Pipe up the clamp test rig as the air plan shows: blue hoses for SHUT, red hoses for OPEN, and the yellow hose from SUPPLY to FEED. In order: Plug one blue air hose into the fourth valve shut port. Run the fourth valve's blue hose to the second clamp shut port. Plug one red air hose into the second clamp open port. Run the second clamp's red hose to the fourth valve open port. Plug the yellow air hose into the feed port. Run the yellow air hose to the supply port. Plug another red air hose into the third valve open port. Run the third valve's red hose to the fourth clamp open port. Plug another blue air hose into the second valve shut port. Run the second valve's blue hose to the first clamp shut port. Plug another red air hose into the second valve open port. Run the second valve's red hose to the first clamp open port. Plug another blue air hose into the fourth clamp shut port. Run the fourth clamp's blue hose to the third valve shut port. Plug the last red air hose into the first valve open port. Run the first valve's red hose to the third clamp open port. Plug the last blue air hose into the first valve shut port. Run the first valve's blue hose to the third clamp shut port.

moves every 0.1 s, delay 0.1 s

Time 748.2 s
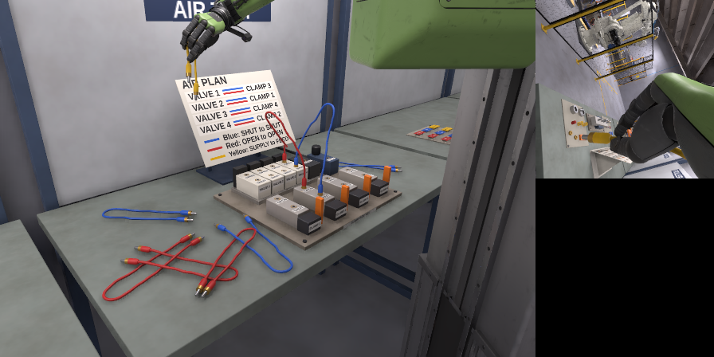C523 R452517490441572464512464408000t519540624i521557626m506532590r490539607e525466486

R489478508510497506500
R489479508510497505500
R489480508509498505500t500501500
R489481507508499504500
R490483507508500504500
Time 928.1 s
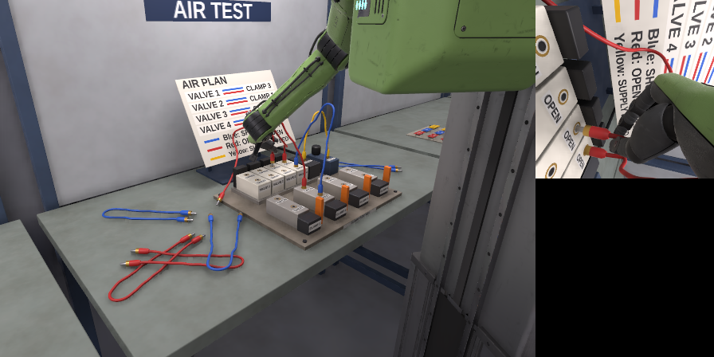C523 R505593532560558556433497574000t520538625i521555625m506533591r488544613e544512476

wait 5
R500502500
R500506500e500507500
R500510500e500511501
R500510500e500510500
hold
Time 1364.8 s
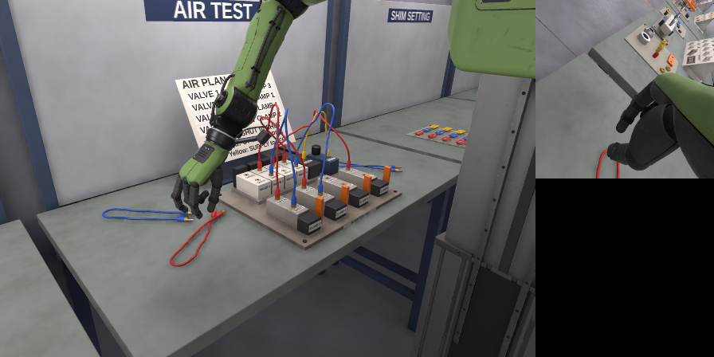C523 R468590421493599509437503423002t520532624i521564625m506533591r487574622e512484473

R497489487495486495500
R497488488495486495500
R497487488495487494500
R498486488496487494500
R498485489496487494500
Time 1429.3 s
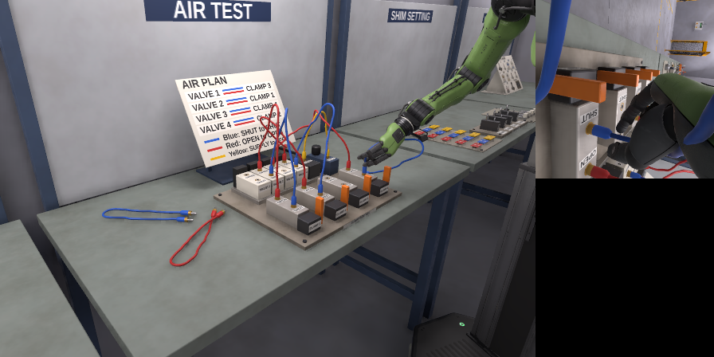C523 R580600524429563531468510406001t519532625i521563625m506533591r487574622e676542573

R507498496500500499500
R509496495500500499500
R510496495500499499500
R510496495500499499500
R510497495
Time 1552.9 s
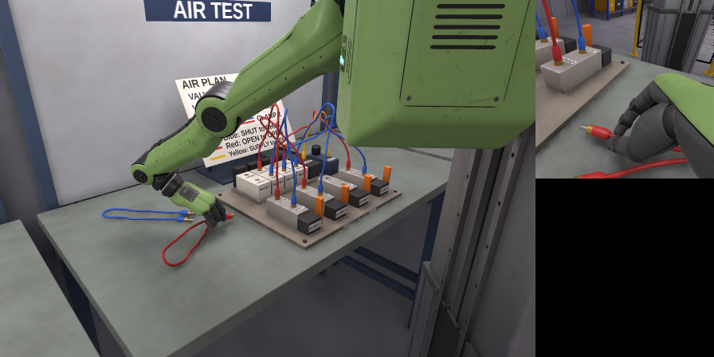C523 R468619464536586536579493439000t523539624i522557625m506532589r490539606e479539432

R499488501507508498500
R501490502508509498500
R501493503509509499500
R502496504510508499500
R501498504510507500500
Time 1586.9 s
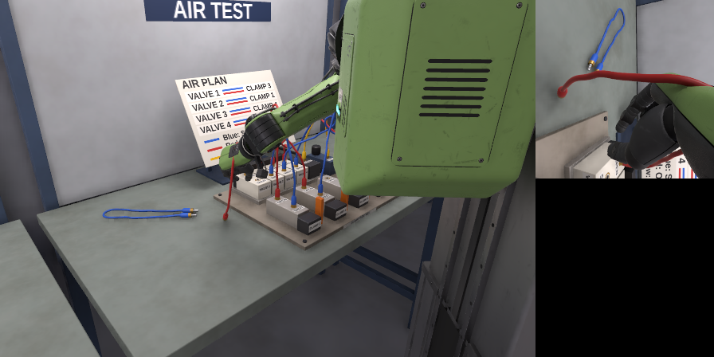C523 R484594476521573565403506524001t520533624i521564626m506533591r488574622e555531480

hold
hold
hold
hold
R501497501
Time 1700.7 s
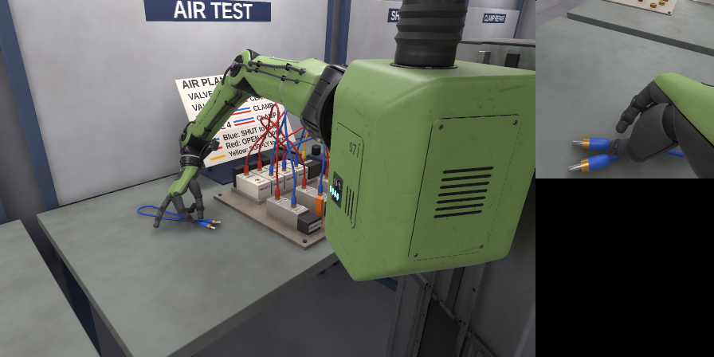C523 R453620468537590476431509428000t519537625i521563625m506533591r482644597e493527471

R501503501501501500500
R501503502
R501503502501500500500
R501503501501500501500
R500504500501500501500
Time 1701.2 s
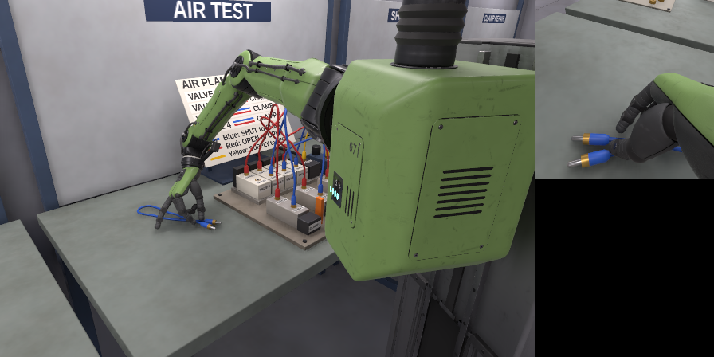C523 R453622469537590478431511428000t519537625i521563625m506533591r482644597e493527471

R500503500
R500503499501500500500
Rt499499500
Rt498500498
R501502500t498498498
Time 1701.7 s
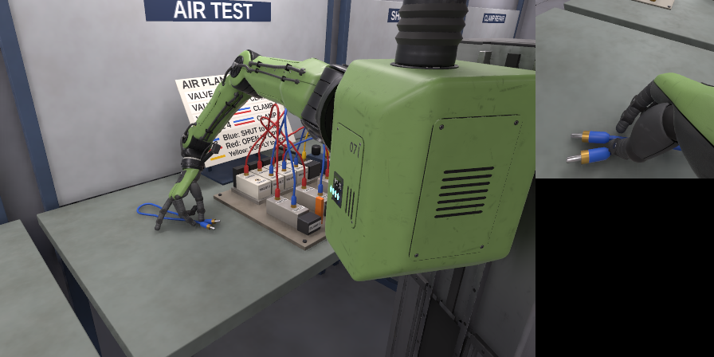C523 R453623469536591479431511429000t520538625i521563625m506533591r482644597e493527471

Rt497499498
Rt497504497
Rt497509497
Rt498510497
hold
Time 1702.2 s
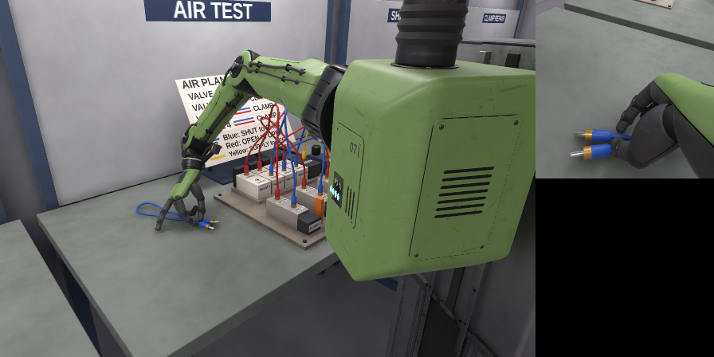C523 R453623469536591479431511429000t519541621i521563625m506533591r482644597e493528471

Rt500504499
Rt502503499
Rt503502499
Rt504502499
Rt496503499
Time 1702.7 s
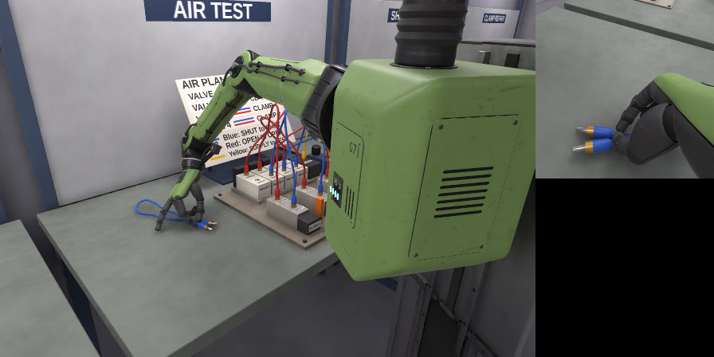C523 R453623469536591479431511429000t522545620i521564626m506533591r482644597e493528471

Rt492503499
Rt491502499
hold
hold
hold
R499498500
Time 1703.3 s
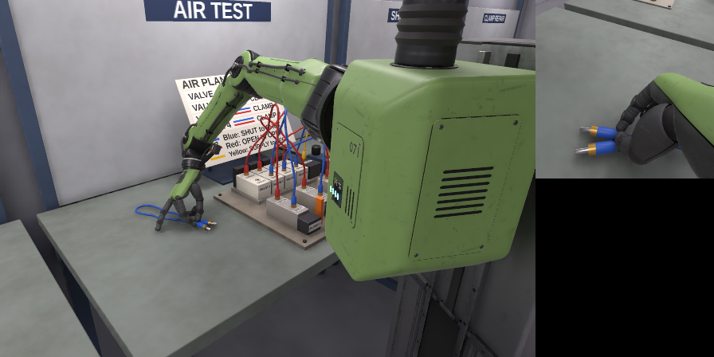C523 R453623469536591479431511429000t518547619i521564626m505533591r482644597e493528471

R499496500499500500500
R500495500498500499500
R502494500497499498500
R503494499
R502496499498499499500
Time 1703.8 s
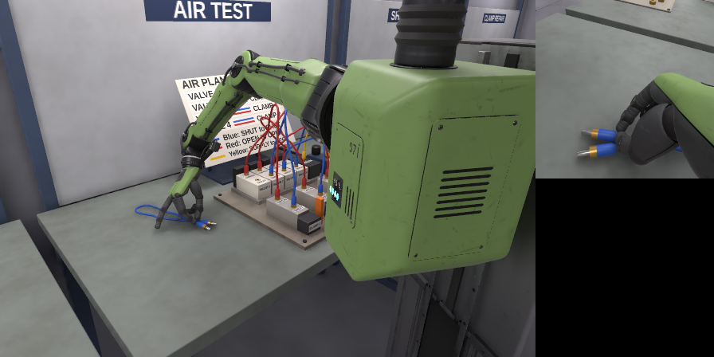C523 R453621469537590477431510428000t518547619i521564625m505533591r482644597e493528471

R503497498498500499500
R502498499498500499500
R502498499
hold
hold
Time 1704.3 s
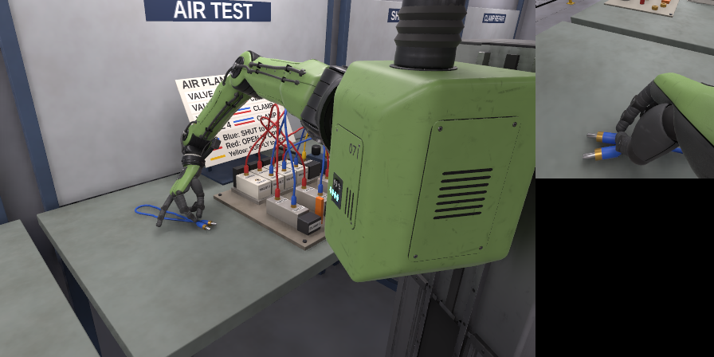C523 R454620468539588474432509427000t518547619i521564625m505533591r482644597e493528471

hold
Rt499492504i500496500
Rt500488505
Rt501489505
hold
Rt501497501
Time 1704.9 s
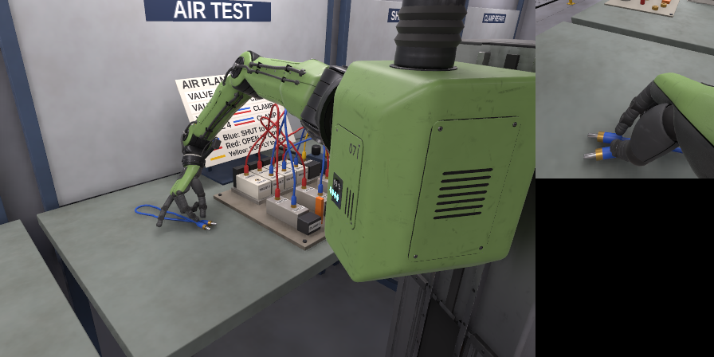C523 R455620468539588474432509427000t519536624i521560626m505533591r482644597e493528471

hold
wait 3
R500497500e500497500
R500491500e500490500
R500483499e500483500
R501477499e500479500
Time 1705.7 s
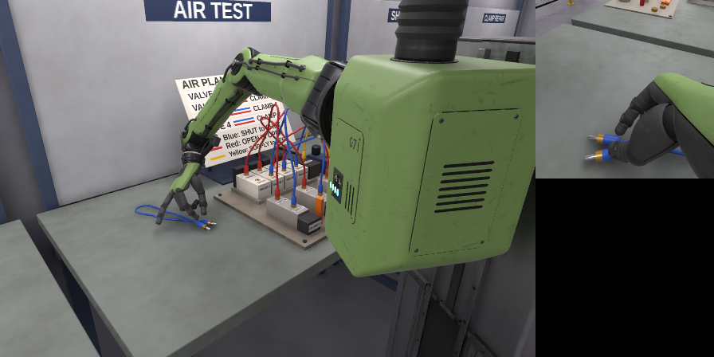C523 R454617469539588474432509427000t519535625i521560625m506533591r482644597e493526471

R501475499e500478500
R501478499e500478500
R500485500e500484500
hold
R500500500
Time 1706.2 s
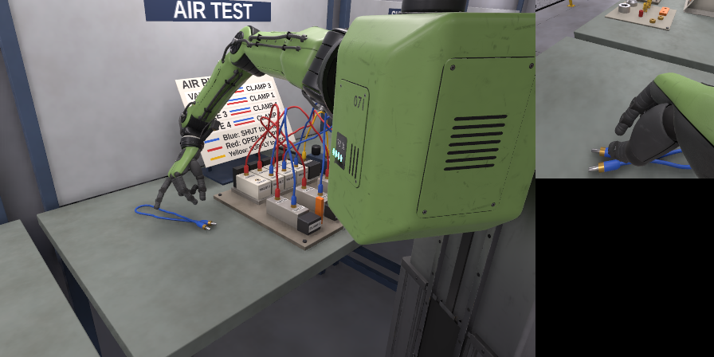C523 R455606468539588474432509427000t520535625i521560625m506533591r482644597e493515471

hold
hold
hold
R501501499500500501500
R501502498500499502500
R502504497
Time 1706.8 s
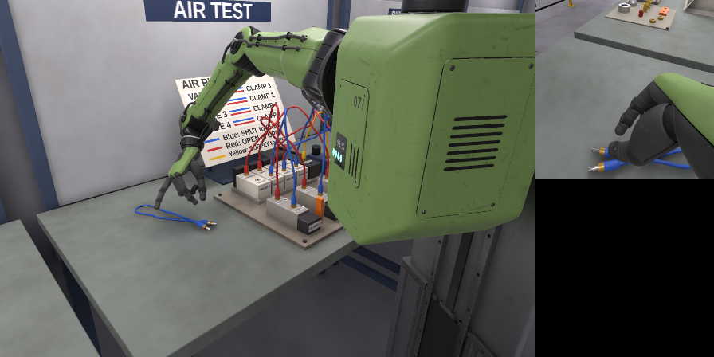C523 R455607468539589474432508427000t520535625i521560625m506533591r482644597e493515471

R503506497500499502500
R504507496500499503500
R504508495501498503500
R505510494501498504500
R505511494501498504500
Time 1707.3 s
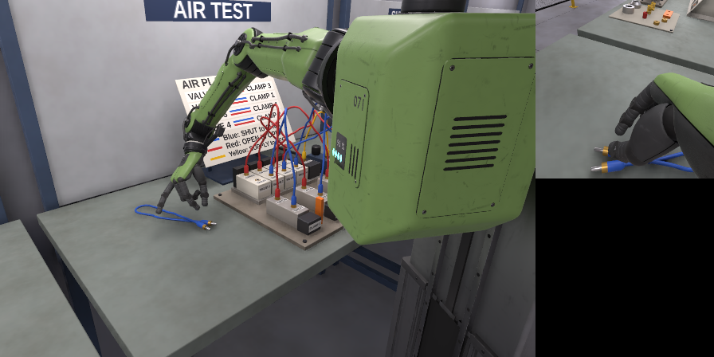C523 R456610466535590475434506425000t520535625i521560625m506533591r482644597e495516472

R505510495501498504500
R506510494501498504500
R505510495501499504500
R504509495501499504500
R504507495501499503500
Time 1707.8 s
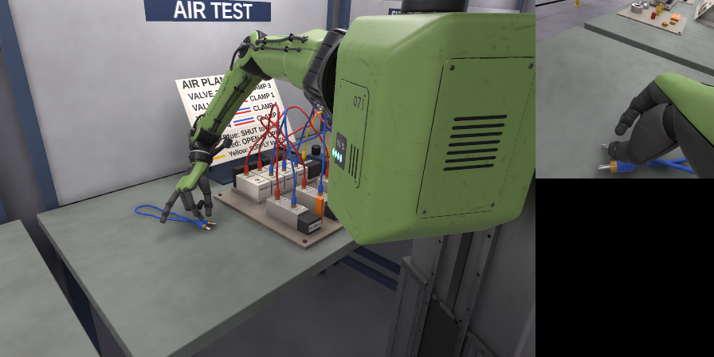C523 R459617464529593478436502423000t520535625i521560625m506533591r482644597e498517473

R504506496501499502500
R503505497501499502500
R502504497501499502500
R502503498
R502502499501500501500
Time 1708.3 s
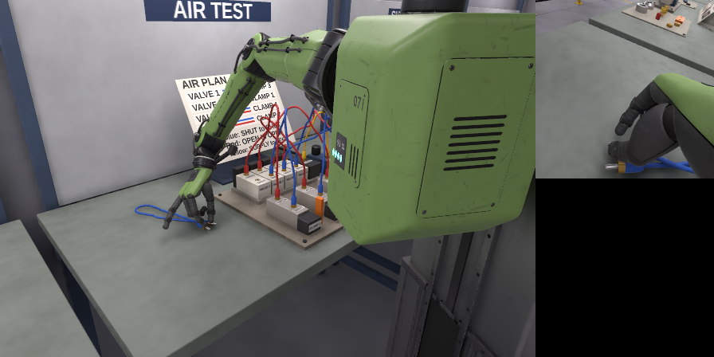C523 R460620462525595480438500422000t520535625i521560625m506533591r482644597e500518474

R501501499
hold
hold
hold
R500502500500500501500
R500503500501500501500
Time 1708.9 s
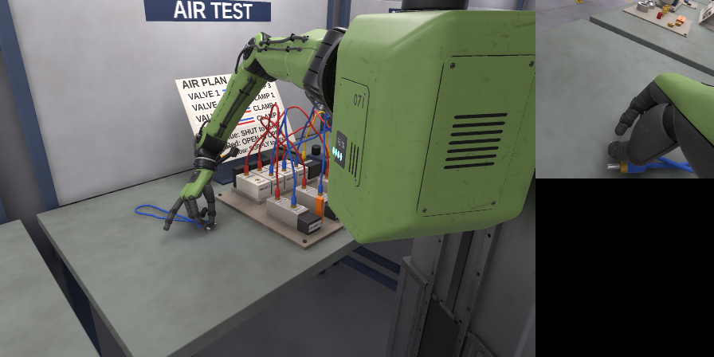C523 R461621461525595481437500422000t520535625i521560625m506533591r482644597e500518474

R499503499502501501500
R499503499502501501500
R500504499
R501504500501500501500
R500503500502501501500
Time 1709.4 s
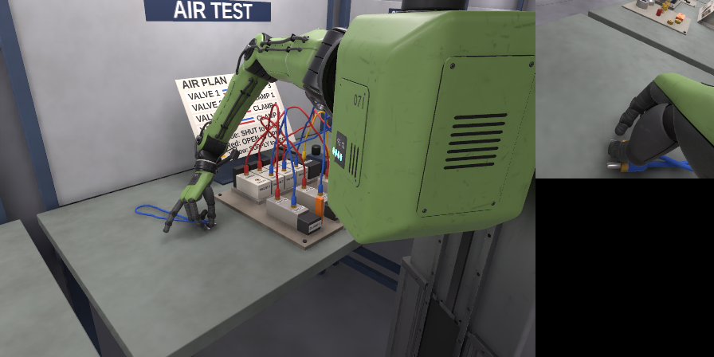C523 R461623461523596483437501423000t520535625i521560625m506533591r482644597e501519474

R500502500
R501501499
hold
hold
Rt500501499
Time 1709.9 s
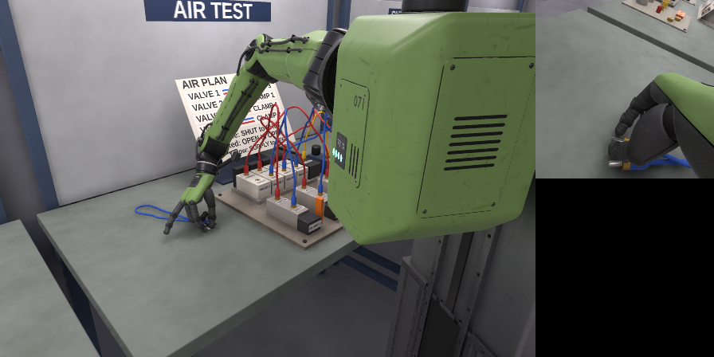C523 R461624461522596484436502423000t520535625i521560625m506533591r482644597e501519475

Rt501500500i500495500
Rt502511498
Rt500512498i500494500
R500500500t499510498i500493499
Ri500491498
Rt500507497i500489496
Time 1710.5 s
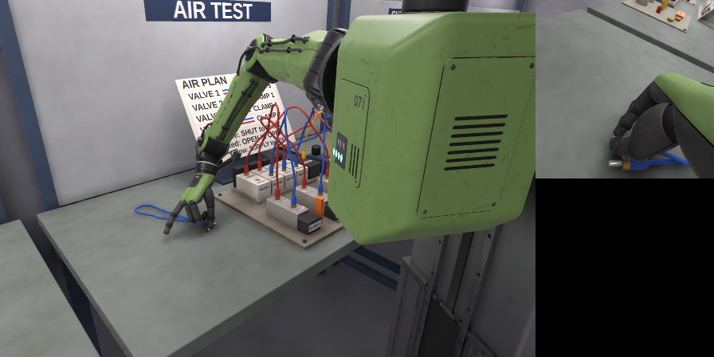C523 R461624461522596484436501423000t520540624i521556627m506533591r482644597e501519475

Rt501507497i499490496
Rt502508498
Rt503508497i499493497
Rt503508497
hold
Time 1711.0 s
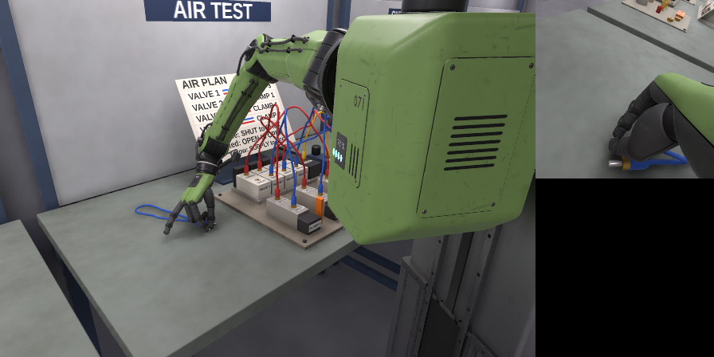C523 R461624461522596484436502423000t521540624i522555626m506533591r482644597e501519475

hold
hold
hold
hold
hold
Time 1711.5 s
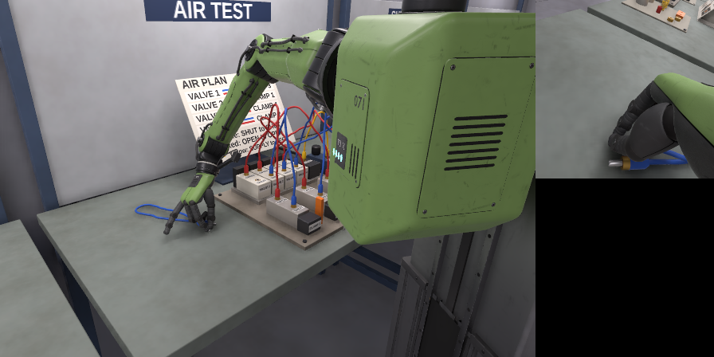C523 R461624461522596484436502423000t524543623i522553625m506533591r482644597e501519475

Rt498504499i499494498
Rt497504499i499493497
Rt496504499i499492497
hold
Rt496504498
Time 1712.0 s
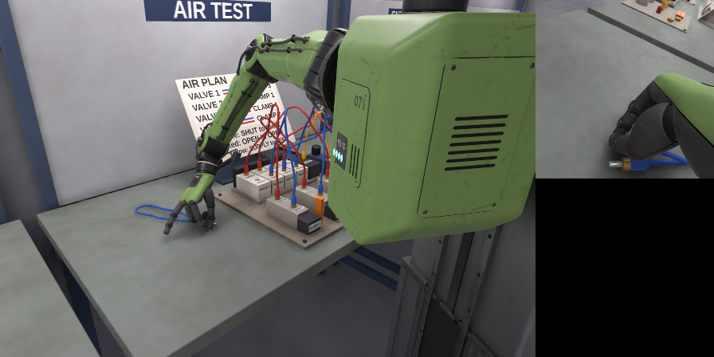C523 R461623461522596484436501423000t523543623i522551625m506533591r482644597e501519475

Ri499493497
hold
R500500501
hold
Rt500504498
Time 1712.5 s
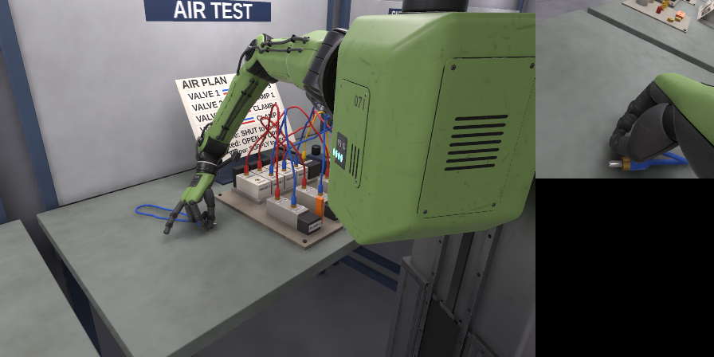C523 R461623461522596484436501423000t522542623i522550624m506533591r482644597e501519475

R500500500
hold
hold
hold
Rt497493503i499508501
Ri498508501
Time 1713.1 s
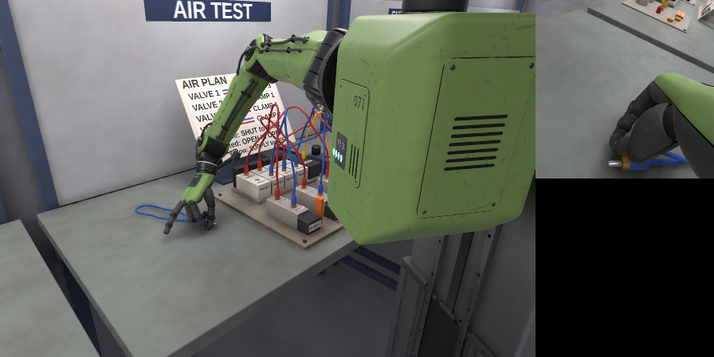C523 R461623461522596484436501423000t522542622i522550624m506533591r482644597e501519475

Rt497492502
Rt496491501i498508500
Rt498496500i500508500
Rt498497500i501508500
Rt500502499i502510500
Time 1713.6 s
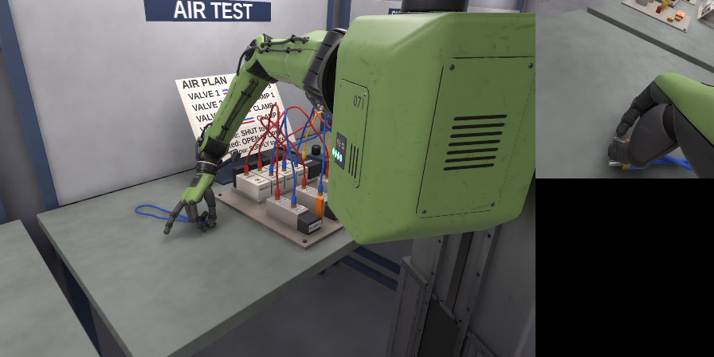C523 R461624461522596484436501423000t519532625i519562625m506533591r482644597e501519475

Rt501506498i501511500
Rt502511496i500511500
Rt501503500
Rt500498501
hold
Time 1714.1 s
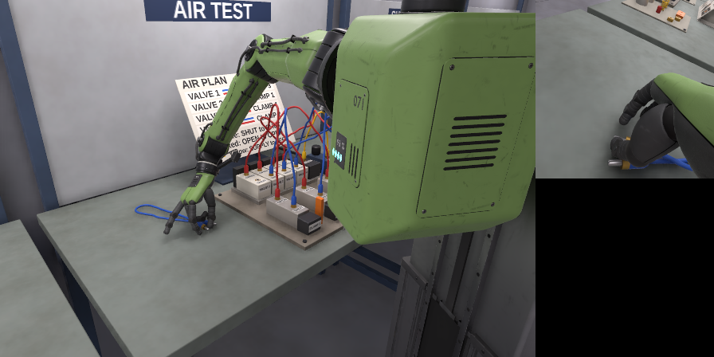C523 R461624461522596484436501423000t520540622i521577625m506533591r482644597e501519475

Rt500497501
hold
R499499498500501500500t500499501
R498499496500503500500
R497500496499504499500
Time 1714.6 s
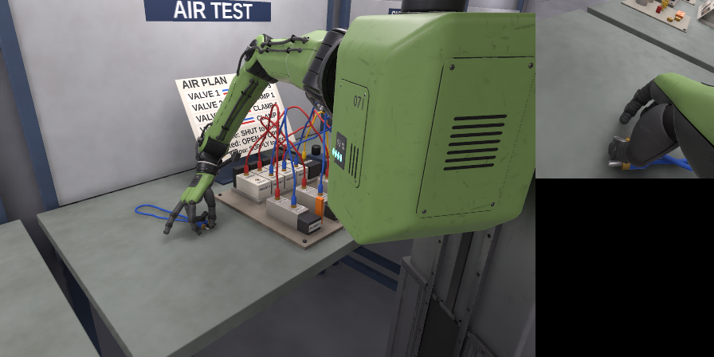C523 R460624461522596483436501423006t519535624i521578625m506533591r482644597e501519475

R497500496499504499500
R496500496499505500500
R496499496500505500500
R497500496500504500500
R497500496500504500500
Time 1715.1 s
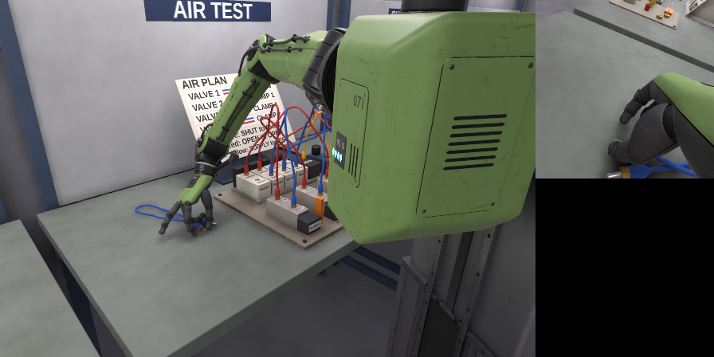C523 R459623459521596480430501429006t520535625i521578625m506533591r482644597e502519475

R497500497499505499500
R496500497499505500500
R496500497499505500500
R496500496500504500500
R496500496500504499500
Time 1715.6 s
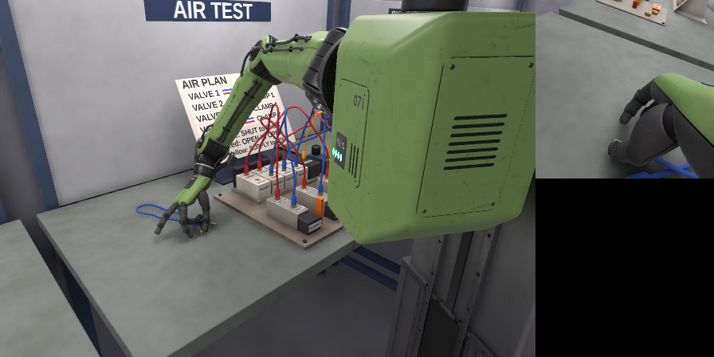C523 R457624457520595477424501435006t520535625i521578625m506533591r482644597e504520475

R496500497500504499500
R496500497500504500500
R496500497499504500500
R497500498499504500500t500500499
R497500499500503500500
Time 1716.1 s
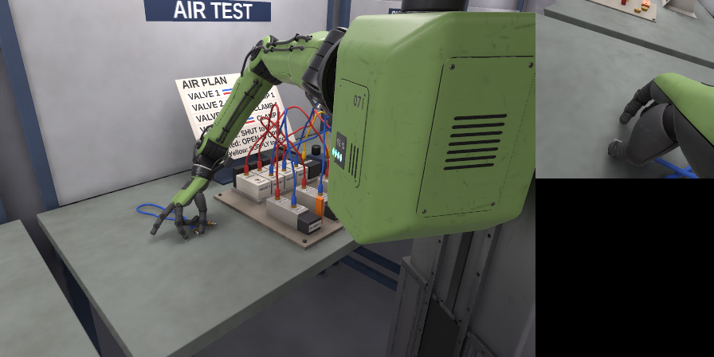C523 R454624455519595476419501441006t519535625i521578625m506533591r482644597e504520476

R498500499
Rt500500501
Rt500500501
hold
hold
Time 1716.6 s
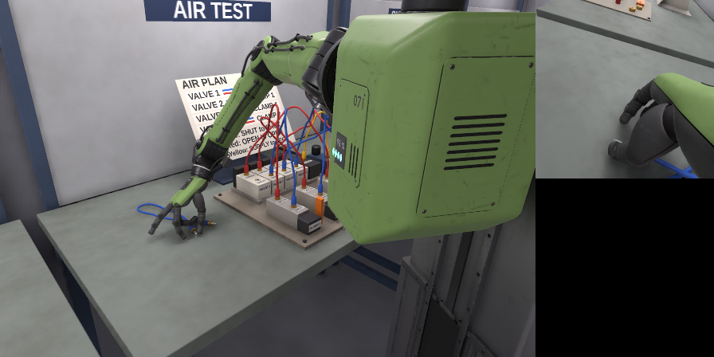C523 R454624455519595475417501444007t520534625i521578625m506533591r482644597e505520476

R501498500499500500500
R501496500498499499500
R501495501497499499500
R500494502498499499500
R498494504499499499500
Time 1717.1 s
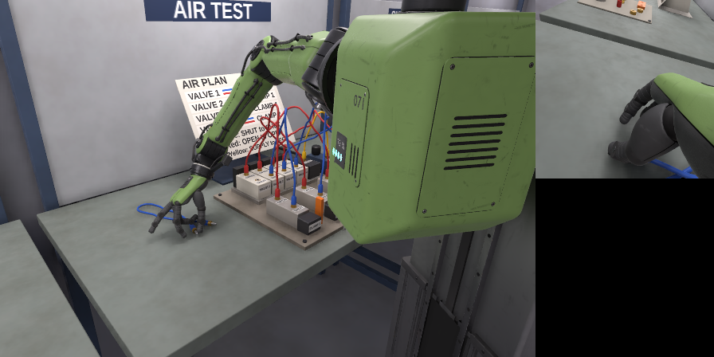C523 R454622455520594473418501443006t520534625i521578625m506533591r482644597e504520476

R497495505
R497496504
R497496503
R497497503
R497498502
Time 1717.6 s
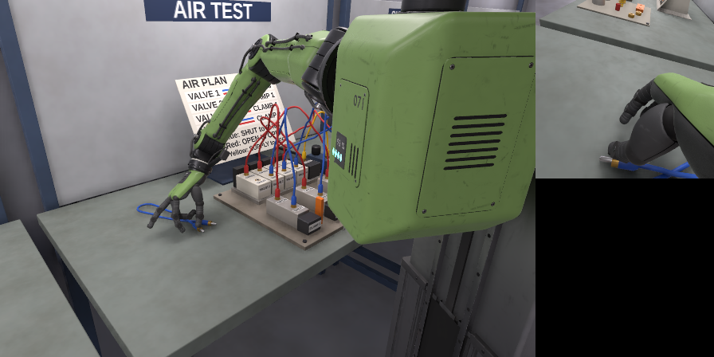C523 R452620457521594472419501442006t520534625i521578625m506533591r482644597e503519475

hold
hold
hold
Rt500502500i501492502
hold
Ri501491501
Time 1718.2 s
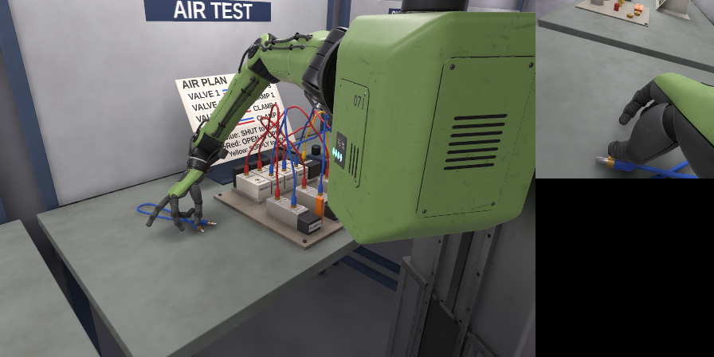C523 R452619458521594472419501442004t520535625i521575626m506533591r482644597e503519475

Ri500489499
hold
hold
hold
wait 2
R500500502501500500500
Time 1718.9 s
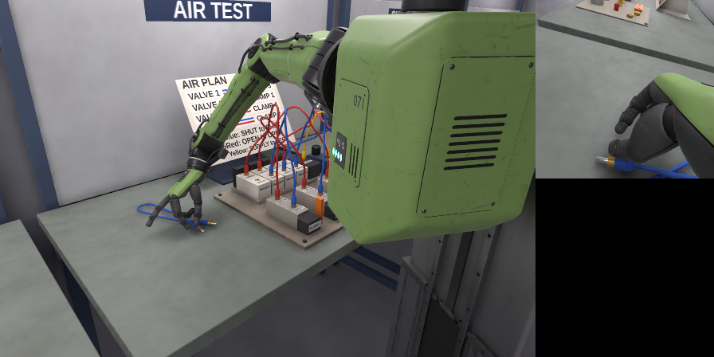C523 R452619458521594472419501442000t520536625i521562626m506533591r482644597e503519475

R499500503502499500500
R499500505503498500500
R498500506503498500500
R498500508504498500500
R497501509505497500500
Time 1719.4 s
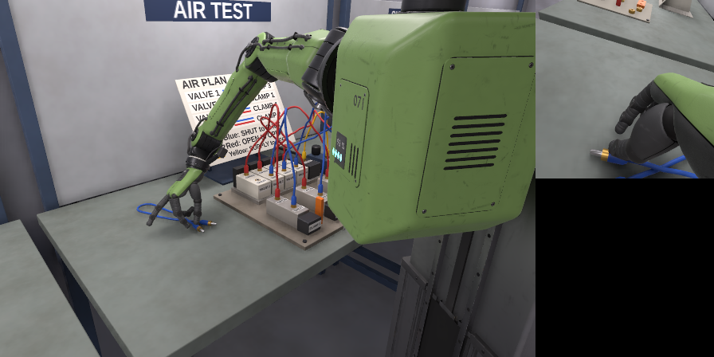C523 R451619461521595477420503440000t520536625i521562626m506533591r482644597e501518475

R497500509505496500500
R497500508505497500500
R497500507505497500500
R498500506504497499500
R498500506503498499500
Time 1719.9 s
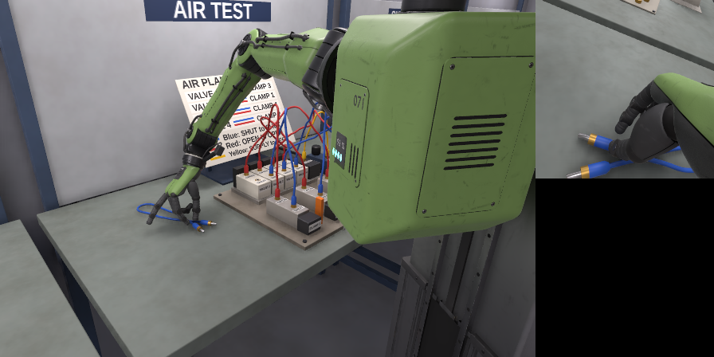C523 R450620466523596487424509436000t520536625i521562626m506533591r482644597e497516473

R498500505503498500500
R498500504
R499500503502499500500
hold
hold
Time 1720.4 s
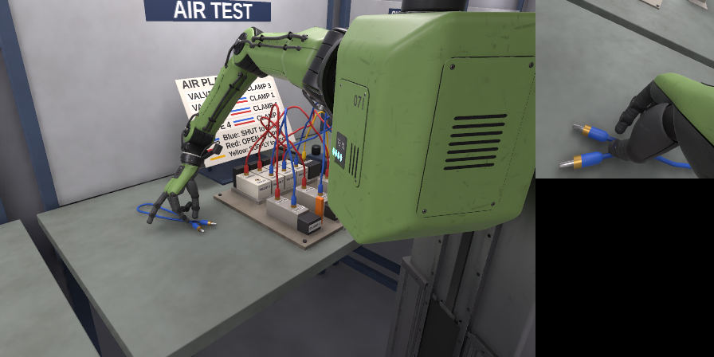C523 R449620468523597491426512434000t520536625i521562626m506533591r482644597e495515472

hold
R500501498
R501502497
R501502497501500500500
R501503498
R500503499501500501500
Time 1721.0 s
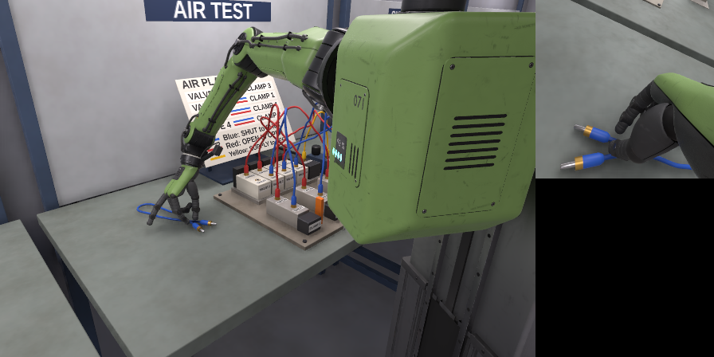C523 R449621467523597492426513434000t520536625i521562626m506533591r482644597e495515472

R500503500501501501500
hold
hold
hold
hold
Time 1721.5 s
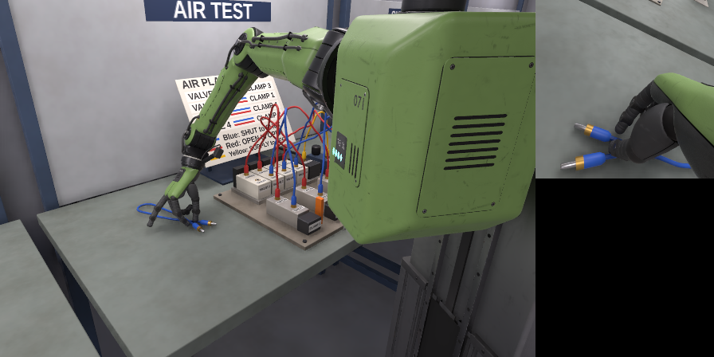C523 R449622467522597493425513435000t520536625i521562626m506533591r482644597e495516472

R500501500501500500500
hold
R500502499501500501500
hold
R500501500
